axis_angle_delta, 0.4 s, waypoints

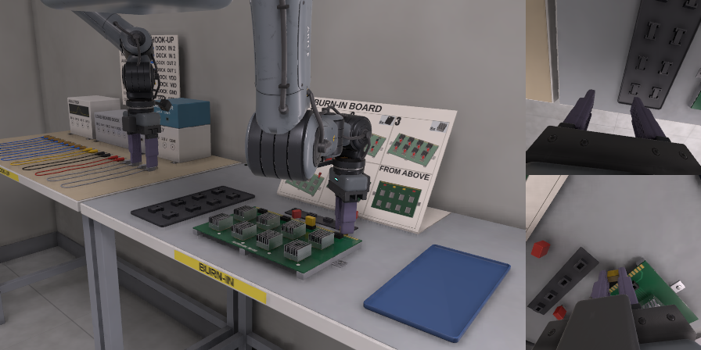R 416 -121 29, 0 0 -100, -56 -83 0, 19. L 240 371 123, 0 0 -100, 0 -100 0, 60. Base. Camera -408 -631 403, 71 65 -26, 68 -74 1

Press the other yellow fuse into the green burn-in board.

right position: -0.1 0.4 3.8; rotation: 0.00 -0.06 1.00 1.6; gripper: 0.0
